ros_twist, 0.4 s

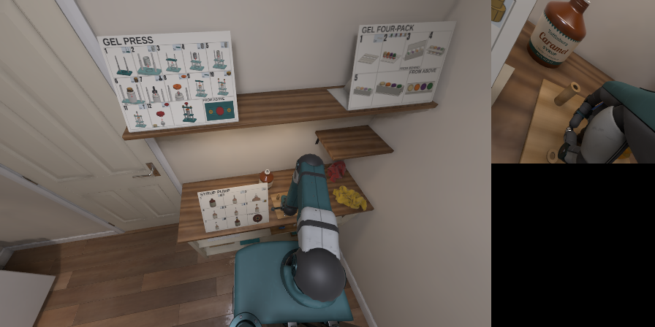R 490 -88 860, -1 1 -100, 97 -25 -1, 1, tips 18 34 106, 19 57 108, 6 43 64. Base. Camera 16 171 1912, 63 -1 -78, -2 -100 0

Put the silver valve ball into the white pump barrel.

twist: {linear: {x: 0.153, y: 0.070, z: 0.132}, angular: {x: 0.06, y: 0.08, z: 0.14}}
gripper: {position: 0.000}
thumb: {thumb_x: 0.000, thumb_y: 0.000, thumb_z: 0.000}
index: {index_x: 0.000, index_y: 0.000, index_z: 0.000}
middle: {middle_x: 0.000, middle_y: 0.000, middle_z: 0.000}
cmd_vel: {linear: {x: 0.000, y: 0.000}, angular: {z: 0.000}}
